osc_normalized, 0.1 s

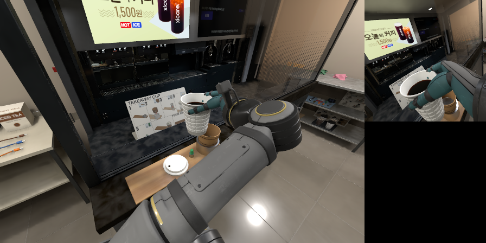R 295 -134 462, 83 37 -41, 44 -89 9, 72, tips 11 -5 105, 17 83 106, 3 76 106. Base. Camera 13 110 652, 69 -46 -56, -55 -83 0

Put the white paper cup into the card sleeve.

[0.008, -0.020, -0.012, 0.000, 0.000, 0.000, -0.41, 0.000, 0.000, 0.000, 0.000, 0.000, 0.000, 0.000, 0.000, 0.000, 0.000, 0.000, 0.000]
